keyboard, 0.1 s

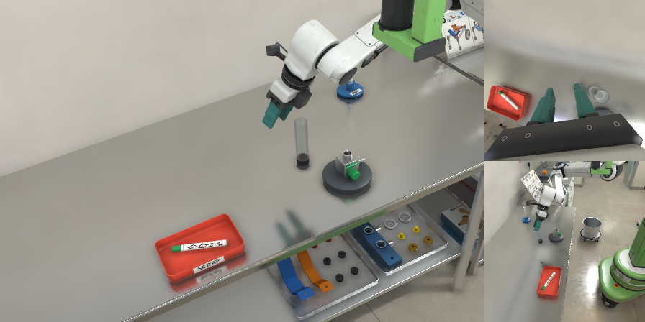R -4 677 939, -40 90 19, 66 14 74, 38. Base. Camera 856, -8 65 76, 99 12 0

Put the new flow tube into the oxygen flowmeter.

> d14 w20 k1 e4 l1
